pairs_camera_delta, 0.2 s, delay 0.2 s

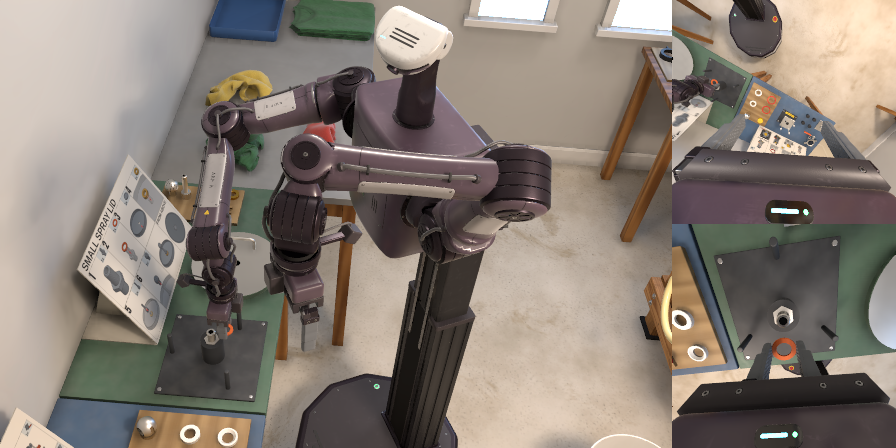R -263 244 1672, -5 72 69, 10 -69 72, 34. L -64 140 1103, -5 72 69, 36 66 -66, 110. Base. Camera 1476, 5 -72 -69

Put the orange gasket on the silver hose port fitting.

R: position x=+1 y=+4 z=-1 rotation rx=+0.1 ry=-0.4 rz=-0.5 grip=-6 | L: position x=+0 y=-1 z=+0 rotation rx=-0.1 ry=+0.0 rz=+0.0 | base forward=+0 left=+0 turn_left=+0.0
